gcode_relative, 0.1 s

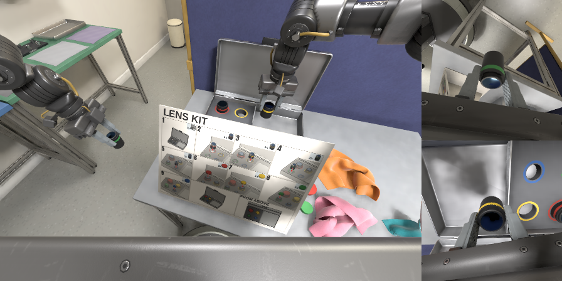R 577 -217 132, 0 0 -100, 11 99 0, 43. L 440 323 124, 0 -34 -94, 100 0 0, 37. Base. Head 0 54. Camera 123 -1 548, 58 0 -81, 0 -100 0

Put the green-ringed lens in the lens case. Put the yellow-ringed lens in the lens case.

T1 G91 G1 X7.4 Y11.8 Z-0.6 A0.0 B0.0 C-1.4 S32.6
T2 G91 G1 X0.0 Y0.0 Z0.0 A0.0 B0.0 C0.0 S0.5
